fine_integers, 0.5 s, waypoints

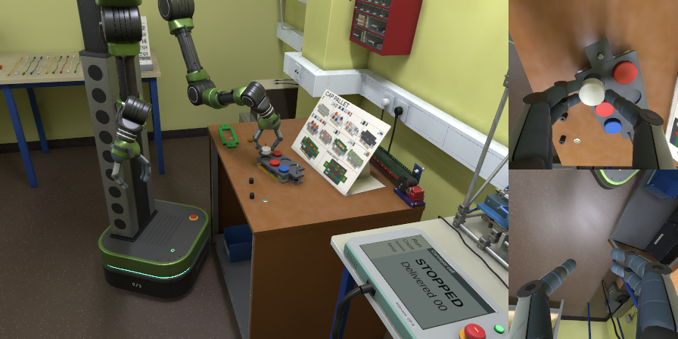R 207 -467 116, 16 0 -99, 55 83 9, 50, tips 0 -34 146, 12 33 146, -12 33 146. L 559 -41 89, -3 0 -100, 93 36 -3, 31, tips 0 24 145, 12 -24 146, -12 -25 146. Base. Camera 835 -1461 826, -19 84 -50, 97 24 4
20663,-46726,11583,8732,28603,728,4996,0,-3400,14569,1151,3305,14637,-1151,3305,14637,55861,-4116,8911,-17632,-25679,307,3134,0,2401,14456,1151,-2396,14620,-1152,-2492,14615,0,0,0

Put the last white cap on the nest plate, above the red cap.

20661,-46691,11604,8728,28596,707,4994,0,-3386,14593,1151,3340,14642,-1151,3340,14642,55782,-4345,6337,-17728,-25673,379,1630,0,967,14033,1151,-1210,14306,-1151,-1292,14315,12,-18,-1
